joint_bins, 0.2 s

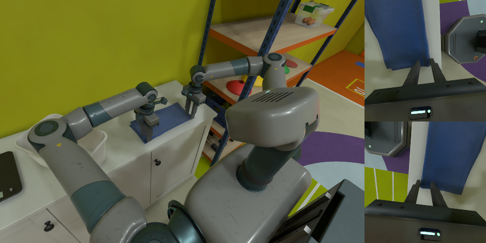R joints 111 54 -118 115 -83 76 -34, 542 -316 30, 0 0 -100, 100 1 0, 35. L joints 87 13 -86 102 88 -93 1, 538 -31 30, 0 0 -100, -100 -3 0, 35. Torso joints 573. Camera 22 284 739, 49 -52 -70, -63 -77 13

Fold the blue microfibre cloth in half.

130 128 129 128 130 130 128 69 132 128 131 128 132 125 128 69 128
